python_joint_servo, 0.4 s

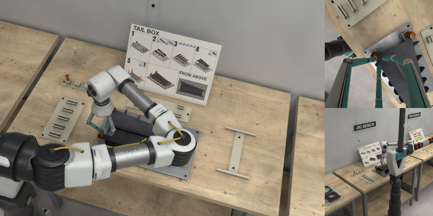R joints 72 61 -77 121 -100 91 -60, 383 -203 115, 0 0 -100, 48 -88 0, 22, tips 0 -16 198, 16 9 200, -16 9 199. Torso joints 477. Base. Camera -379 -578 1446, 57 11 -81, 27 -96 6
arm.servo_j([1.249, 1.058, -1.352, 2.106, -1.742, 1.593, -1.040])
arm.gripper.move(0.022)
arm.move_thumb(0.000, -0.016, 0.198)
arm.move_index(0.016, 0.009, 0.200)
arm.move_middle(-0.016, 0.009, 0.199)
torso.move(0.477)
base.move(0.000, 0.000, 0.000)

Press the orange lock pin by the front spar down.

arm.servo_j([1.230, 1.055, -1.364, 2.095, -1.767, 1.577, -1.045])
arm.gripper.move(0.025)
arm.move_thumb(0.000, -0.020, 0.200)
arm.move_index(0.017, 0.010, 0.200)
